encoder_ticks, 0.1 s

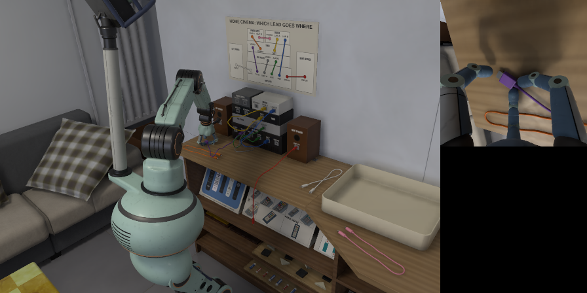R joints -33 62 68 7 28 149, 543 410 4, 17 26 -95, -52 -80 -31, 37, tips 0 -47 141, 14 8 134, -14 8 134. Torso joints 277. Base. Camera -691 -986 923, 62 64 -45, 69 -72 -7
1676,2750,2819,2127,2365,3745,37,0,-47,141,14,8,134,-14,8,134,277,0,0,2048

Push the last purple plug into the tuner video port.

1676,2750,2819,2127,2365,3745,28,0,-47,141,7,4,135,-7,4,134,277,0,0,2048
